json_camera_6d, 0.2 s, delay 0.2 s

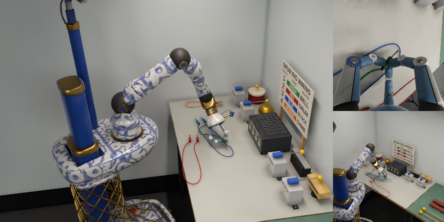R 292 154 1889, 37 93 -5, -56 18 -81, 10, tips 0 -16 132, 9 5 130, -11 8 132. Base. Camera 1188, -6 -85 -53
{"arm": {"position": [0.292, 0.154, 1.889], "rotation": [0.745, -0.325, -0.582, -0.556, 0.179, -0.812], "gripper": 0.010, "thumb": [0.000, -0.016, 0.132], "index": [0.009, 0.005, 0.130], "middle": [-0.011, 0.008, 0.132]}, "base": [0.000, 0.000, 0.000]}

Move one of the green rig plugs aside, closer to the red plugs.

{"arm": {"position": [0.287, 0.181, 1.892], "rotation": [0.679, -0.283, -0.678, -0.674, 0.127, -0.728], "gripper": 0.000, "thumb": [0.000, -0.012, 0.129], "index": [0.009, 0.005, 0.131], "middle": [-0.008, 0.003, 0.129]}, "base": [0.000, 0.000, 0.000]}
